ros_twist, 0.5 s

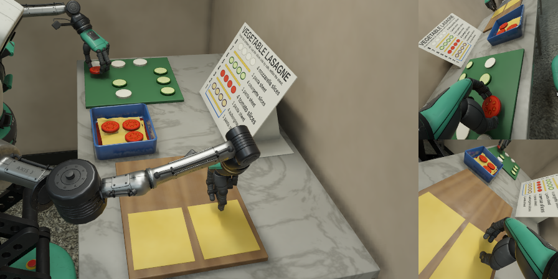R 611 -347 66, -1 -18 -98, 4 98 -18, 27, tips 15 26 124, 24 68 126, 6 68 126, -10 41 65, -21 39 59. L 405 467 46, 0 0 -100, -66 75 0, 47, tips 15 -16 124, 23 -78 125, 6 -78 125, -10 -41 61, -22 -40 55. Base. Camera 317 -1045 771, 28 77 -57, 95 -30 6

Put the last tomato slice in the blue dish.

right_twist: {linear: {x: 0.000, y: 0.000, z: 0.000}, angular: {x: 0.00, y: 0.00, z: 0.00}}
right_gripper: {position: 0.027}
right_thumb: {thumb_x: 0.000, thumb_y: 0.000, thumb_z: 0.000}
right_index: {index_x: 0.000, index_y: 0.000, index_z: 0.000}
right_middle: {middle_x: 0.000, middle_y: 0.000, middle_z: 0.000}
right_ring: {ring_x: 0.000, ring_y: 0.000, ring_z: 0.000}
right_little: {little_x: 0.000, little_y: 0.000, little_z: 0.000}
left_twist: {linear: {x: 0.000, y: -0.094, z: 0.109}, angular: {x: 0.00, y: 0.00, z: -0.02}}
left_gripper: {position: 0.031}
left_thumb: {thumb_x: 0.000, thumb_y: 0.000, thumb_z: 0.000}
left_index: {index_x: 0.000, index_y: 0.000, index_z: 0.000}
left_middle: {middle_x: 0.000, middle_y: 0.000, middle_z: 0.000}
left_ring: {ring_x: 0.000, ring_y: 0.000, ring_z: 0.000}
left_little: {little_x: 0.000, little_y: 0.000, little_z: 0.000}
cmd_vel: {linear: {x: 0.000, y: 0.000}, angular: {z: 0.000}}
